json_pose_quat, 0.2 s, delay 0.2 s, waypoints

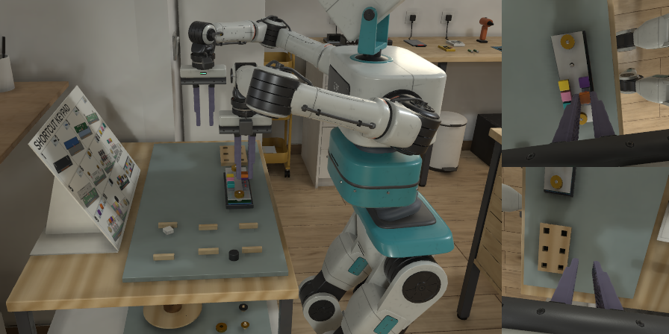R 471 -264 134, 0 0 -100, 100 0 0, 26. L 371 -9 80, 0 0 -100, -100 1 0, 18. Base. Camera 460 1183 653, -8 -90 -42, -100 8 1
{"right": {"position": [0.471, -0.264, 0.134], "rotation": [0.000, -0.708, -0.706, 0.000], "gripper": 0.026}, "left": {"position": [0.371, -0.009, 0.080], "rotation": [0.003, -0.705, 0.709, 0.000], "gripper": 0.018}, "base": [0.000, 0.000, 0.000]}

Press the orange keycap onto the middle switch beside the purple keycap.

{"right": {"position": [0.471, -0.263, 0.134], "rotation": [0.000, -0.713, -0.702, 0.000]}, "left": {"position": [0.369, -0.011, 0.077], "rotation": [0.002, -0.708, 0.706, -0.001], "gripper": 0.013}}
